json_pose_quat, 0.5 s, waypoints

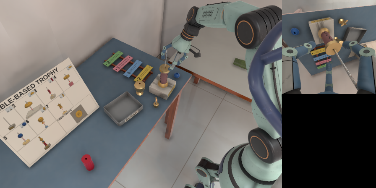R 477 -202 198, 22 32 -92, 51 77 39, 76, tips 0 -46 146, 40 23 146, -40 23 147. Base. Camera 131 526 976, 36 -49 -79, -81 -59 0
{"arm": {"position": [0.477, -0.202, 0.198], "rotation": [0.059, 0.284, 0.938, 0.190], "gripper": 0.076, "thumb": [0.000, -0.046, 0.146], "index": [0.040, 0.023, 0.146], "middle": [-0.040, 0.023, 0.147]}, "base": [0.000, 0.000, 0.000]}

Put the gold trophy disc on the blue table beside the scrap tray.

{"arm": {"position": [0.480, -0.196, 0.178], "rotation": [0.058, 0.284, 0.938, 0.190], "gripper": 0.068, "thumb": [0.000, -0.042, 0.146], "index": [0.036, 0.021, 0.146], "middle": [-0.036, 0.020, 0.147]}, "base": [-0.001, 0.000, 0.000]}
